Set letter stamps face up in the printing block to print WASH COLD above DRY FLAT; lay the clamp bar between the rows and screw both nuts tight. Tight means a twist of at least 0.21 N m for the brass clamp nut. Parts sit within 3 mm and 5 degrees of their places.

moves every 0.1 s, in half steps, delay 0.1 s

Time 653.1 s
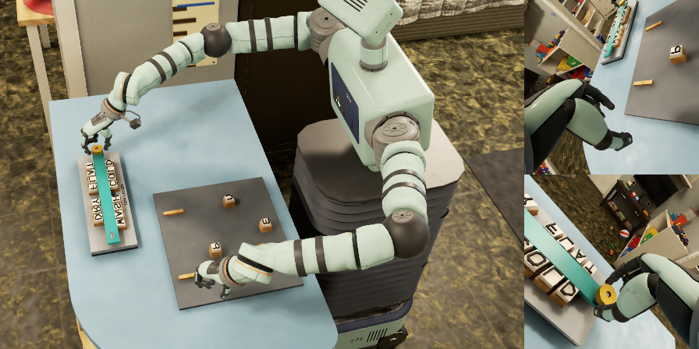C546 R413814562499600499406499466020t508517605i519561606m505538558e488763625 L497802449500600501591500458027t512488604i513433605m505464562e588738444

Rt493508499i507492499
Rt501510499i499491498
Rt507512499i494489498
Rt509508500i494492498
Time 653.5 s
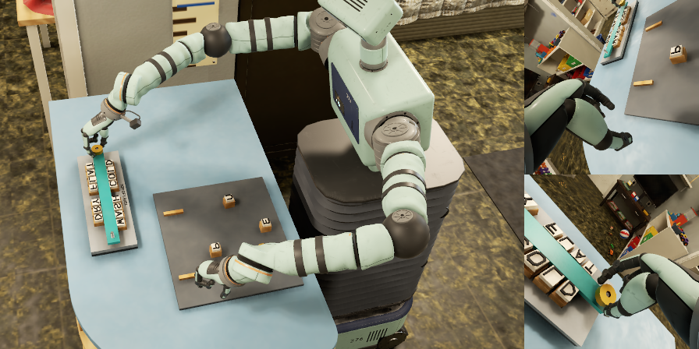C546 R413814562499600499406499466007t498525604i528552605m505538558e488763625 L497802449500600501591501458027t512488604i513433605m505464562e588738444

hold
Rt509506499i494494498
Rt510506499i494495498
Rt511506498i493495497
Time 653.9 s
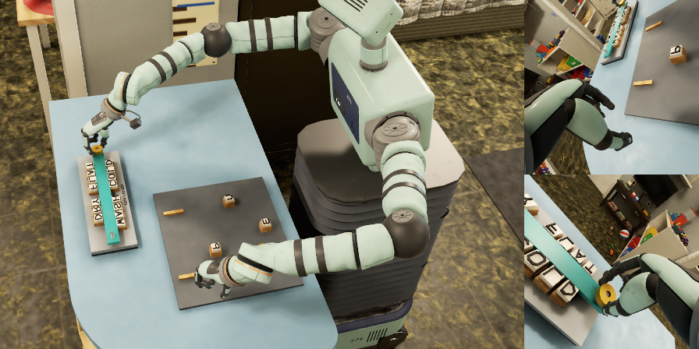C546 R413814562499600499406499466008t501524605i525552605m505538558e488763625 L497802449500600501591501458027t512488604i513433605m505464562e588738444

Rt511507498i493494497
Rt511508498i493493498
Rt511509498i494492498
Ri495491498
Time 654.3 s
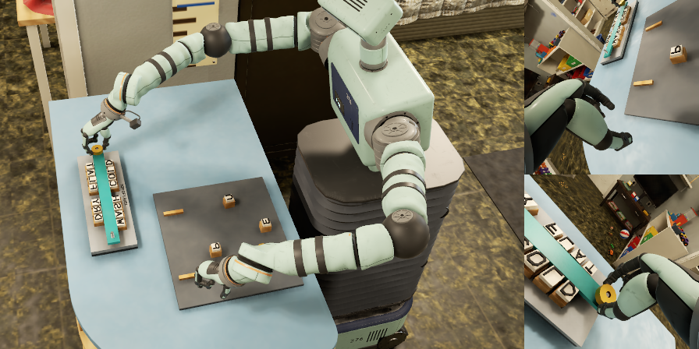C546 R413814562499600499406499466014t508521605i517557606m505538558e488763625 L497802449500600501591500458027t512488604i513433605m505464562e588738444

Rt505500500i496500500
Rt503498499i498502499
Rt501496499i499504499
Rt498497499i502503499
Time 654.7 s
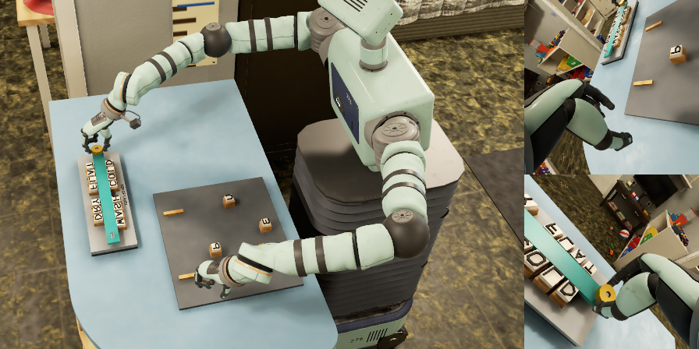C546 R413814562499600499406499466017t514519605i513559605m505538558e488763625 L497802449500600501591501458027t512488604i513433605m505464562e588738444

Rt492499500i508501500
Rt486503500i513497500
Rt485506500i515494500
Rt490508500i510492500
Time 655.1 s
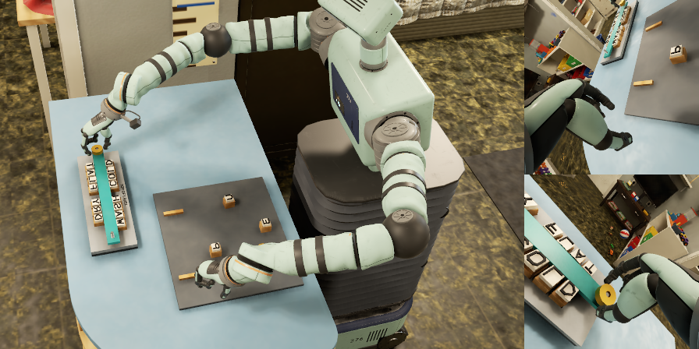C546 R413814562499600499406499466018t505518604i522560605m505538558e488763625 L497802449500600501591501458027t512488604i513433605m505464562e588738444

Rt498509500i502491500
Rt505511500i496489499
Rt507511499i493489498
Rt509507500i495493498
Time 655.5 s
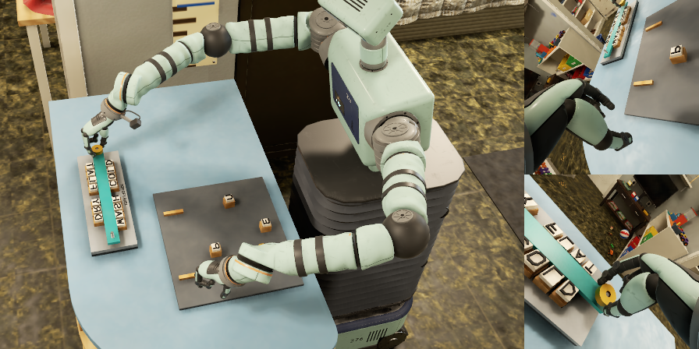C546 R413814562499600499406499466006t499525604i527551605m505538558e488763625 L497802449500600501591501458027t512488604i513433605m505464562e588738444

Ri495494498
Rt509506499i494495497
Rt510506498i493495497
Rt511507498i492495497
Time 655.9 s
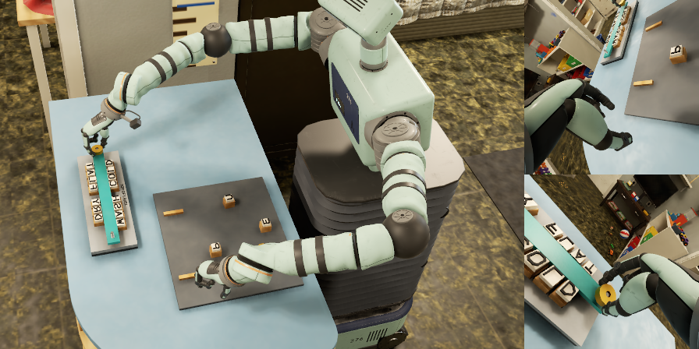C546 R413814562499600499406499466009t501524605i524553605m505538558e488763625 L497802449500600501591501458027t512488604i513433605m505464562e588738444

Rt512507498i493494498
Rt511509498i493493498
Rt510510498
hold
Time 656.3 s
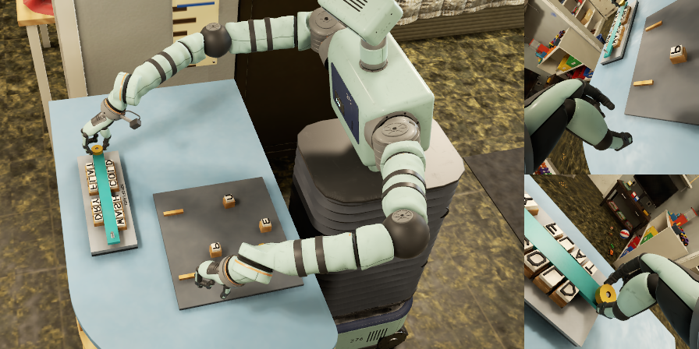C546 R413814562499600499406499466014t510521605i516557606m505538558e488763625 L497802449500600501591500458027t512488604i513433605m505464562e588738444

Rt503499500i497501500
Rt502496499i498504499
Rt500496499i500504499
Rt495497500i505502500
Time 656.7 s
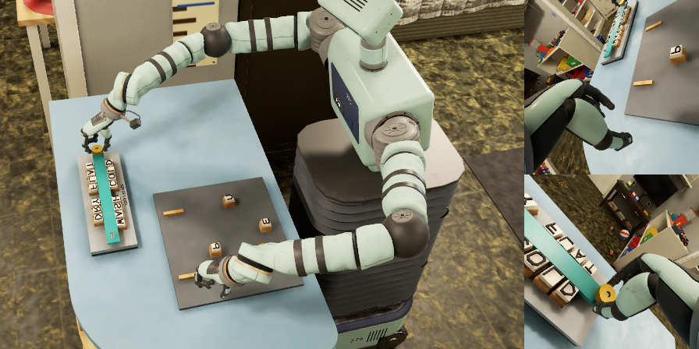C546 R413814562499600499406499466018t514518605i512560605m505538558e488763625 L497802449500600501591501458027t512488604i513433605m505464562e588738444

Rt488501500i511499500
Rt485505500i515495500
Rt487508500i512492500
Rt495509500i506492500
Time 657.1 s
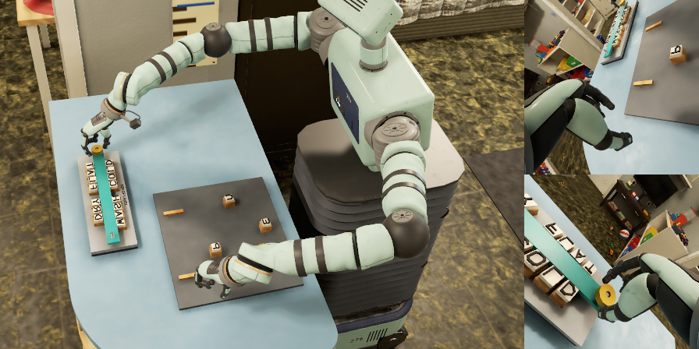C546 R413814562499600499406499466017t501519604i525559605m505538558e488763625 L497802449500600501591500458027t512488604i513433605m505464562e588738444

Rt503510500i498490499
Rt508511499i494489498
Rt509508499i494492498
Rt509507499i495494498
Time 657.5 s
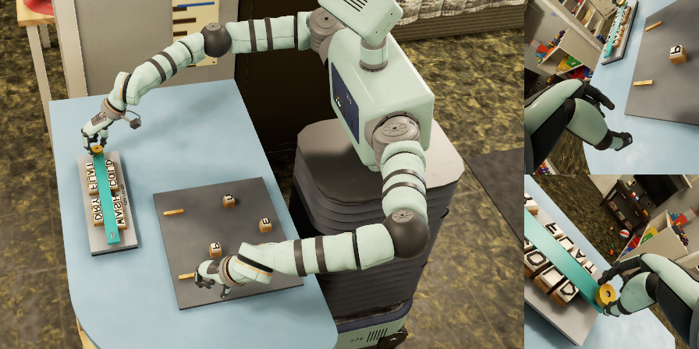C546 R413814562499600499406499466006t499525605i527551605m505538558e488763625 L497802449500600501591501458027t512488604i513433605m505464562e588738444

Rt509506499i494494498
Rt510506499i494494498
Rt511507498i494494497
Rt511508498i493494497
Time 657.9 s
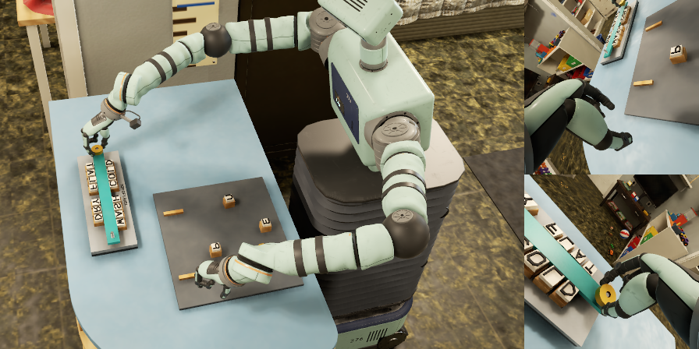C546 R413814562499600499406499466010t502523605i523554606m505538558e488763625 L497802449500600501591500458027t512488604i513433605m505464562e588738444

Rt511509498i493493497
Rt510509498i493492498
Rt509510498
Rt504500500i496500500
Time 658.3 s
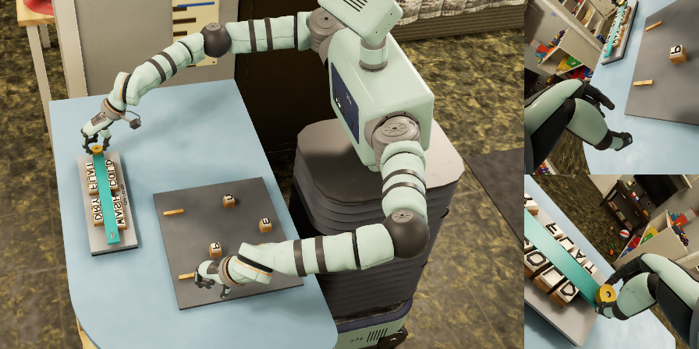C546 R413814562499600499406499466015t511520605i514558606m505538558e488763625 L497802449500600501591500458027t512488604i513433605m505464562e588738444

Rt502497499i498503499
Rt501496499i500504499
Rt497497499i503503499
Rt491499500i510500500
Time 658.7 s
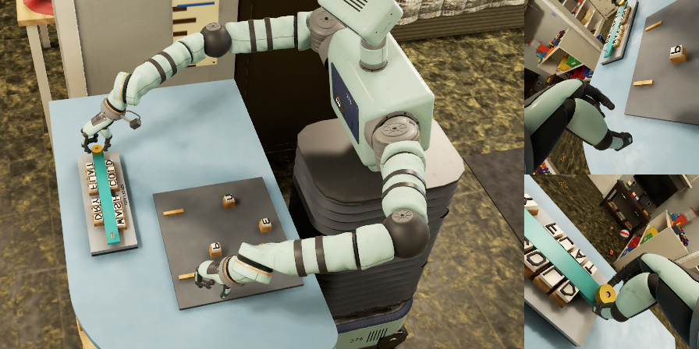C546 R413814562499600499406499466019t514518604i512561605m505538558e488763625 L497802449500600501591501458027t512488604i513433605m505464562e588738444

Rt485504500i514496500
Rt485507500i514493500
Rt491508500i508492500
Rt500509500i501491500
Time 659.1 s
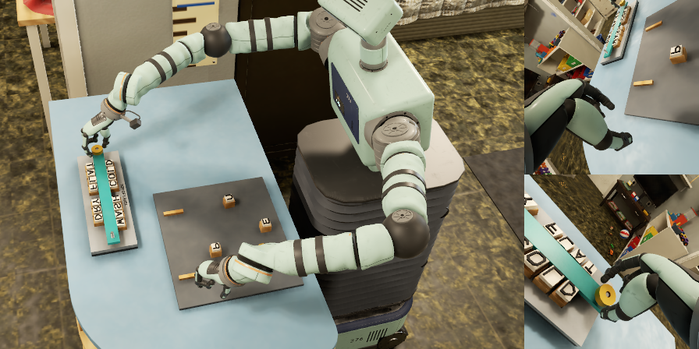C546 R413814562499600499406499466014t499520604i527557605m505538558e488763625 L497802449500600501591500458027t512488604i513433605m505464562e588738444

Rt506511499i495490498
Rt508511499i494490498
Rt509507500i495494498
hold
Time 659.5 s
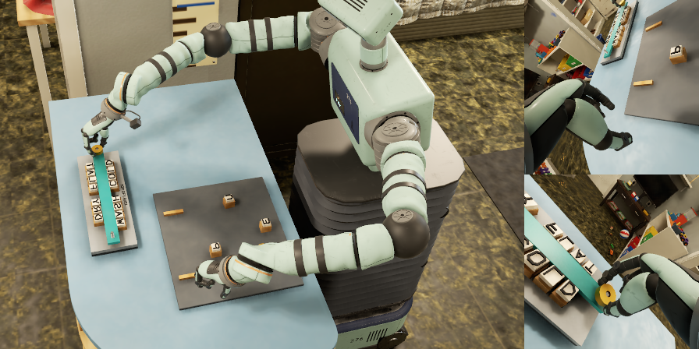C546 R413814562499600499406499466006t499526604i526551605m505538558e488763625 L497802449500600501591501458027t512488604i513433605m505464562e588738444

Ri495494498
Rt509507499i495494498
Rt509507499i495494498
Ri495494498
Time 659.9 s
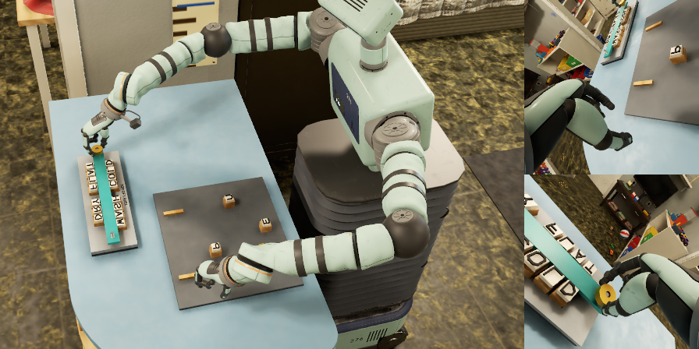C546 R413814562499600499406499466009t501524605i524553606m505538558e488763625 L497802449500600501591501458027t512488604i513433605m505464562e588738444

Rt509508498
Ri496493497
Rt508508498
Rt501499500i500502500
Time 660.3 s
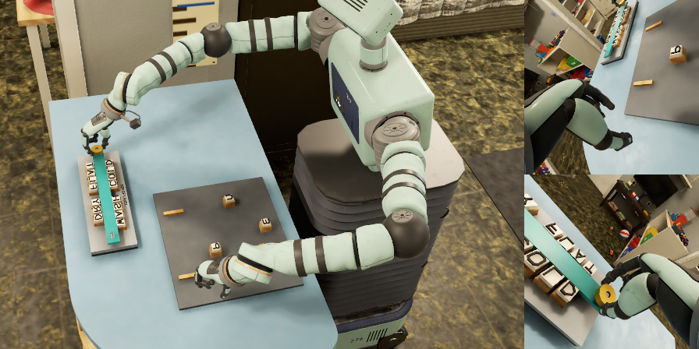C546 R413814562499600499406499466012t504522604i521555606m505538558e488763625 L497802449500600501591500458027t512488604i513433605m505464562e588738444

Rt499496500i502505500
Rt498497500
Rt496500500i504501500
Rt494502500i506498500
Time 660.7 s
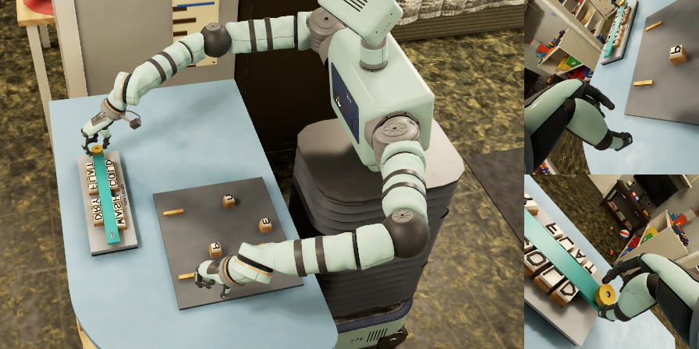C546 R413814562499600499406499466017t504519604i523559605m505538558e488763625 L497802449500600501591501458027t512488604i513433605m505464562e588738444

Rt493505500i506496500
Rt495505500i504495500
Rt500507499i499493499
Rt506509499i496491498
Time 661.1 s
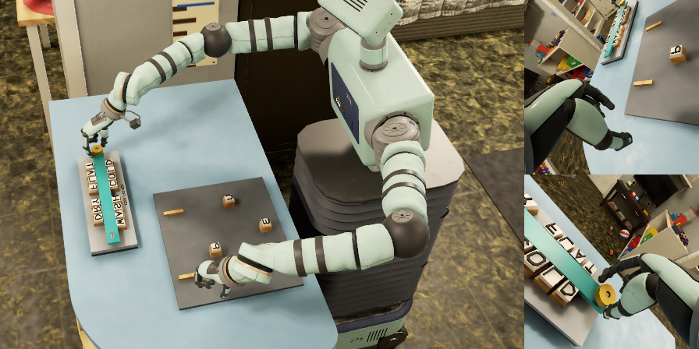C546 R413814562499600499406499466011t497523605i529555606m505538558e488763625 L497802449500600501591500458027t512488604i513433605m505464562e588738444

Rt508511499i493490498
Rt509507500
hold
Ri496494498
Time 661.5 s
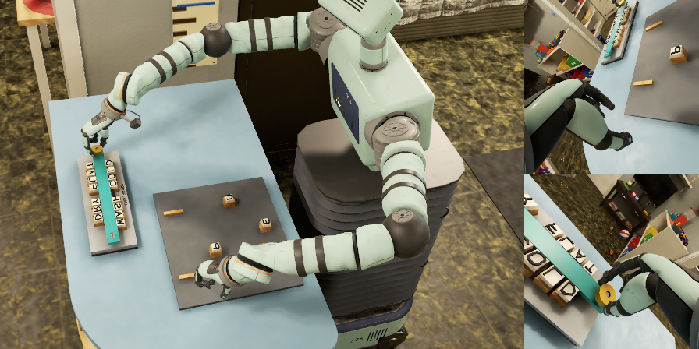C546 R413814562499600499406499466007t499525604i525552606m505538558e488763625 L497802449500600501591501458027t512488604i513433605m505464562e588738444

hold
hold
Rt508507499
hold
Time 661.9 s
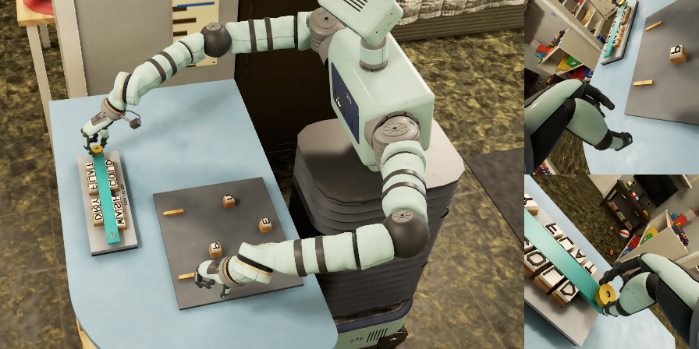C546 R413814562499600499406499466008t500525605i525553606m505538558e488763625 L497802449500600501591500458027t512488604i513433605m505464562e588738444

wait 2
Rt504508499
Rt500503500i500498499
Rt497499500i503503500
Rt498497500i503504500
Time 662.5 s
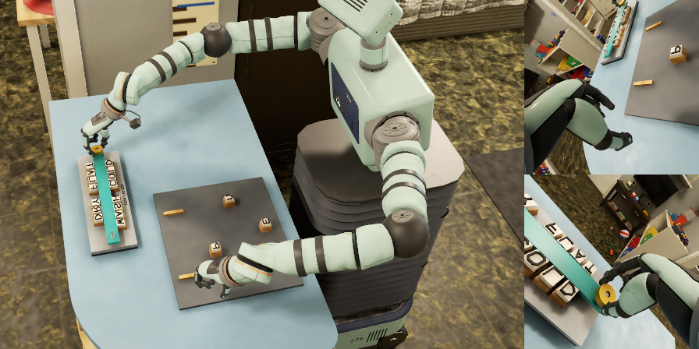C546 R413814562499600499406499466009t501524604i525553606m505538558e488763625 L497802449500600501591500458027t512488604i513433605m505464562e588738444

Rt502496500i499506500
Rt507494500i493506500
Rt512494500i489505500
R503498503t501500500i499500500
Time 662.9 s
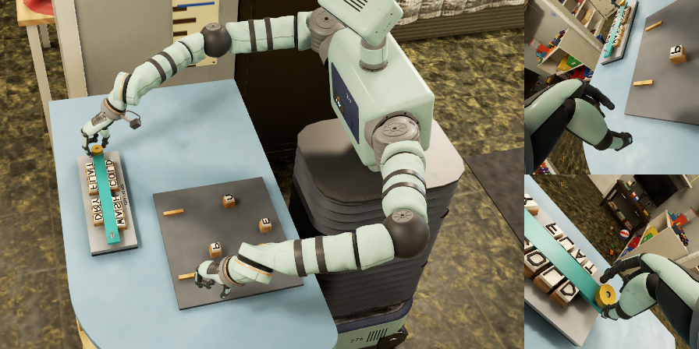C546 R413814562499600499406499466015t501520605i525558605m505538558e488763625 L497802449500600501591500458027t512488604i513433605m505464562e588738444

Rt500501500i499500500m500500501
Rt505499500i495502500m500499504
Ri492503500
Rt507507500i493500500
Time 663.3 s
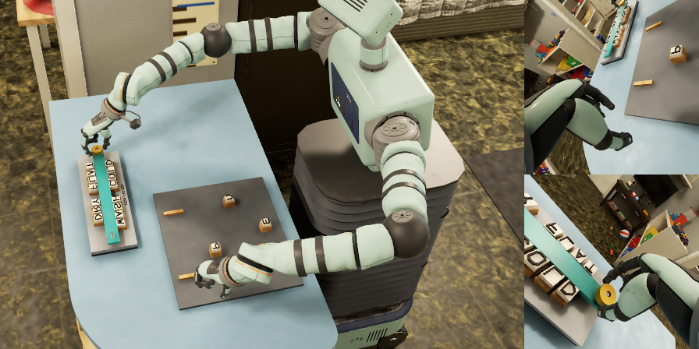C546 R413814562499600499406499466018t506519605i520560606m505537559e488763625 L497802449500600501591501458027t512488604i513433605m505464562e588738444

Rt503507500i497496500m500500502
Rt501506500i499495500m500500501
Rt501500500i500494500
Rt500504499i500496499
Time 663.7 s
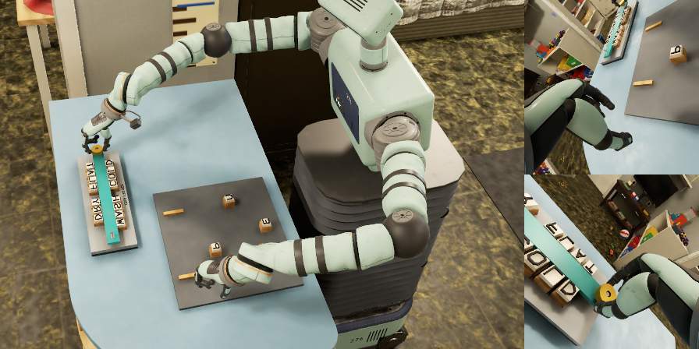C546 R413814562499600499406499466015t512520605i513560606m505537562e488763625 L497802449500600501591501458027t512488604i513433605m505464562e588738444

Rt501509498i501493498m500500498
Rt501512497i501492498m500500497
hold
Ri501492498m500500497
Rm500500497
hold
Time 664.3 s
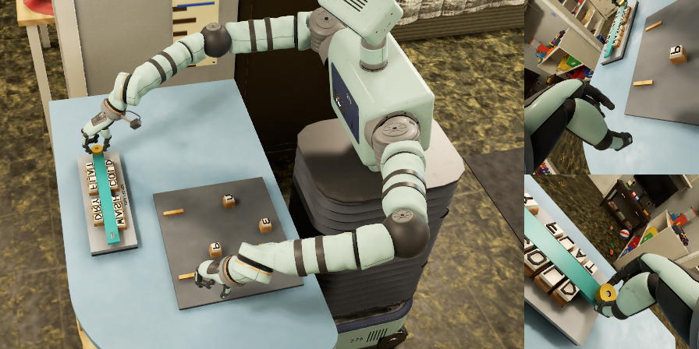C546 R413814562499600499406499466014t512521605i513559605m505537559e488763625 L497802449500600501591501458027t512488604i513433605m505464562e588738444

hold
Rm500500497
hold
hold
Rm500500498
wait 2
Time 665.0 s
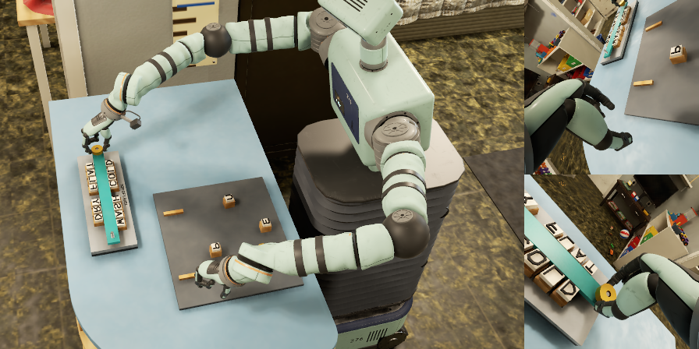C546 R413814562499600499406499466014t512521605i513559605m505537554e488763625 L497802449500600501591500458027t512488604i513433605m505464562e588738444

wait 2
Rt501507499i501493499m500500501
Rt500498500i500502500m500500502
Rt499495500i500505500
R503496501t495496500i505504500m500500502
Rt489500500i511500500m500500502
Rt485506500i515495500m500500502
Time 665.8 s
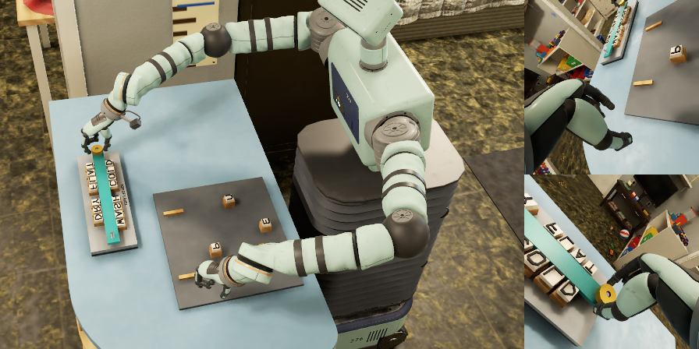C546 R413814562499600499406499466019t511517605i514562605m505537555e488763625 L497802449500600501591500458027t512488604i513433605m505464562e588738444

Rt486508499i512493500m500500502
Rt494509499i506492499
Rt502510500i499490499
Rt507511500i494489498m500500501
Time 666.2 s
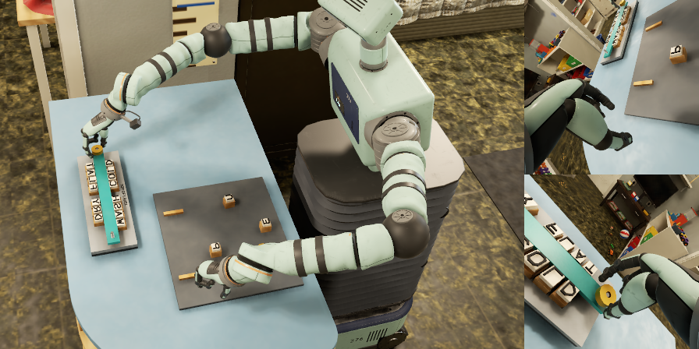C546 R413814562499600499406499466010t496523604i529556605m505537557e488763625 L497802449500600501591500458027t512488604i513433605m505464562e588738444

Rt509507501
Rt509506500
Rt509505500i495496499m500500501
Rt509505499i494496498
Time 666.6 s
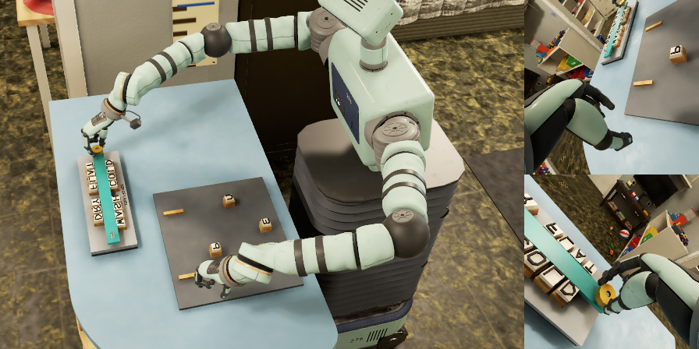C546 R413814562499600499406499466005t499527605i526551605m505537558e488763625 L497802449500600501591501458027t512488604i513433605m505464562e588738444

Rt511505499i493496498
Rt512506498i493496497
Rt512507498i493495498
Rt511508498i493494498
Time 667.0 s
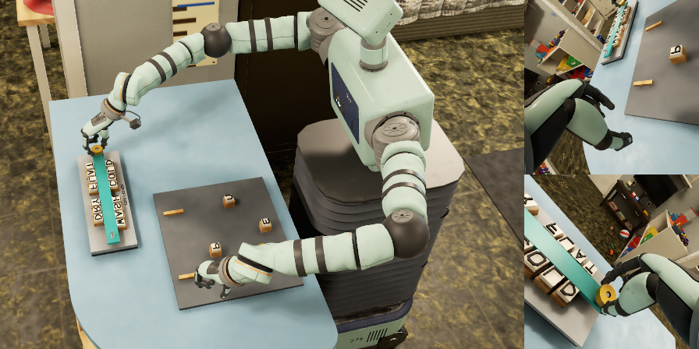C546 R413814562499600499406499466010t504523605i521555605m505537559e488763625 L497802449500600501591500458027t512488604i513433605m505464562e588738444

Rt510509497
Rt505499500i495501500
Rt503497500i497504500
Rt502495500i498505500
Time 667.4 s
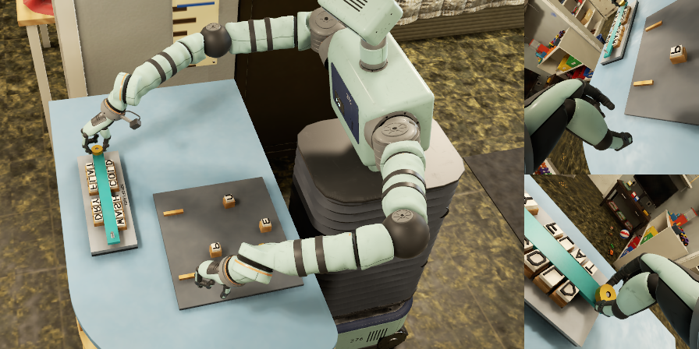C546 R413814562499600499406499466013t512522605i514558605m505537559e488763625 L497802449500600501591500458027t512488604i513433605m505464562e588738444

Rt498496500i502504500
Rt491498500i509501500
Rt485504500i515496500
Rt484508499i516493500
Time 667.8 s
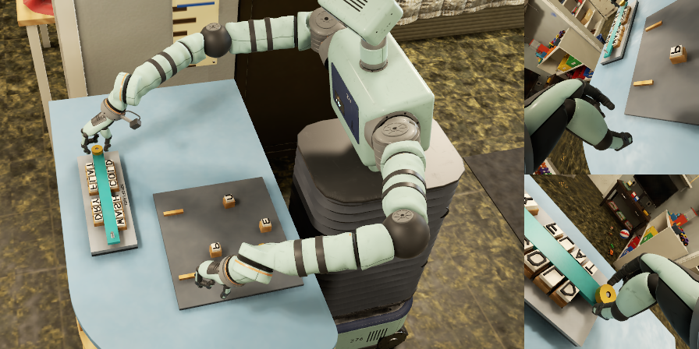C546 R413814562499600499406499466020t511517605i514563605m505537559e488763625 L497802449500600501591501458027t512488604i513433605m505464562e588738444

Rt489509499i509492500
Rt498510499i502491499
Rt506511500i496490498
Rt508511500i494490498
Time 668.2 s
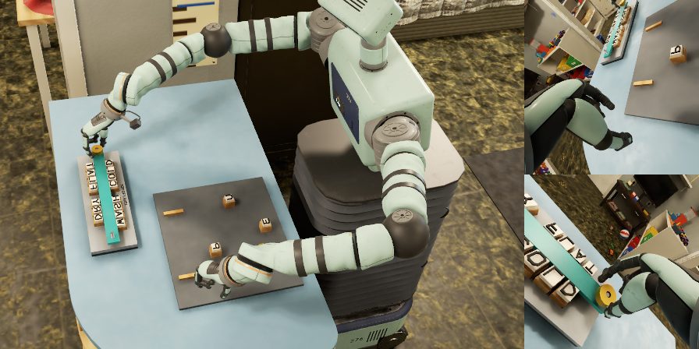C546 R413814562499600499406499466008t496525604i529555605m505537559e488763625 L497802449500600501591501458027t512488604i513433605m505464562e588738444

Rt509507501i495494499
Rt509506500
Rt510506500i495496498
Rt511506499i494496498
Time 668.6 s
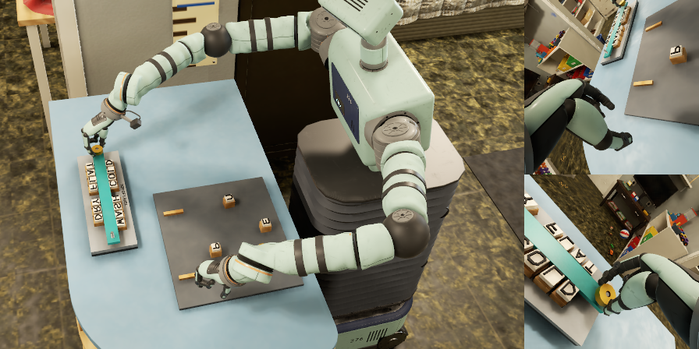C546 R413814562499600499406499466006t499526605i526552605m505537559e488763625 L497802449500600501591501458027t512488604i513433605m505464562e588738444

Rt512506498i493496497
Rt512507498i492495498
Rt512508498i492494498
Rt511509498i493493498
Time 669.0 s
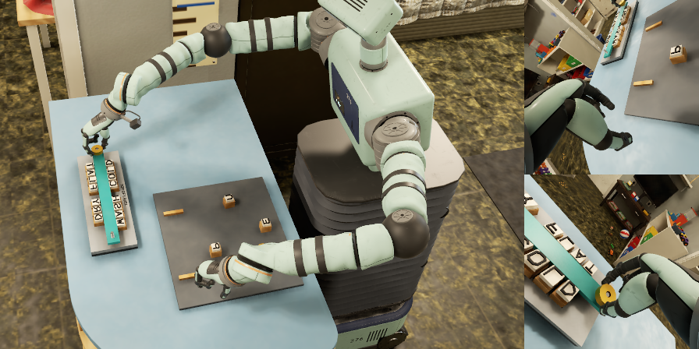C546 R413814562499600499406499466012t504522605i520556605m505537559e488763625 L497802449500600501591500458027t512488604i513433605m505464562e588738444

Rt510510497
Rt505499500i497502500
Rt503496500i499505500
Rt500496500i500505500
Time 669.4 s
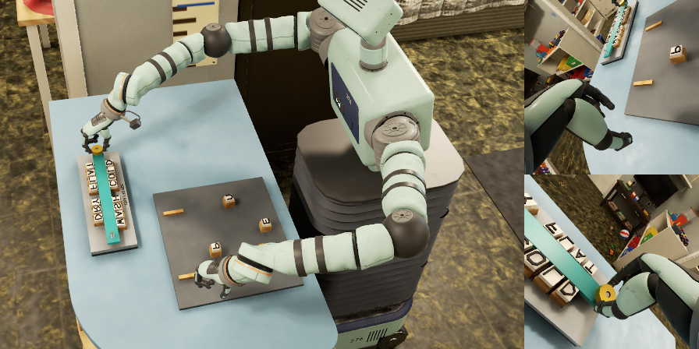C546 R413814562499600499406499466015t513520605i512558605m505537559e488763625 L497802449500600501591500458027t512488604i513433605m505464562e588738444

Rt494498500i506503500
Rt487502500i513499500
Rt483507500i516494500
Rt486509499i512492500
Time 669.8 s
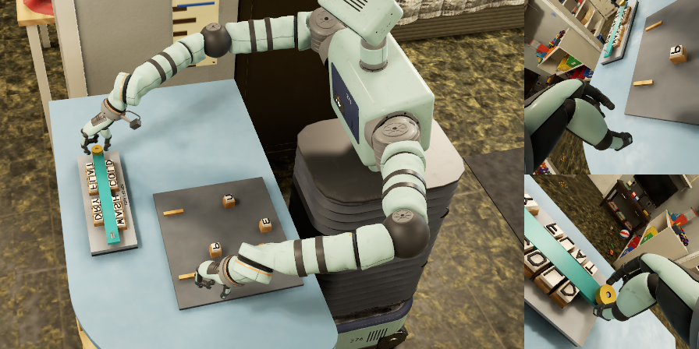C546 R413814562499600499406499466020t508517605i517563606m505537559e488763625 L497802449500600501591501458027t512488604i513433605m505464562e588738444

Rt495510499i505491499
Rt503511500i498490499
Rt508511500i494489498
Rt510507501i495493499
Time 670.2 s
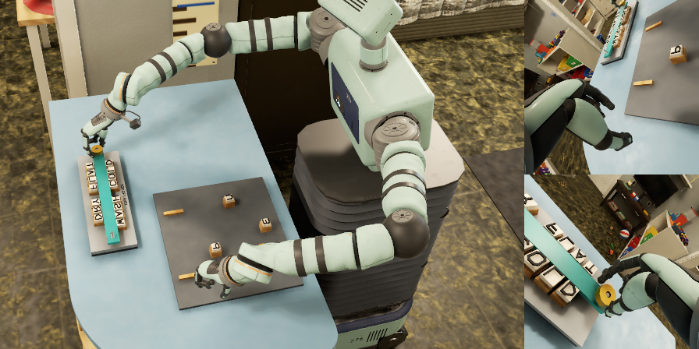C546 R413814562499600499406499466006t496526605i528553605m505537559e488763625 L497802449500600501591501458027t512488604i513433605m505464562e588738444

Rt509506500
Rt510506500i495495498
Rt510506499i494496498
Rt511506498i492496497
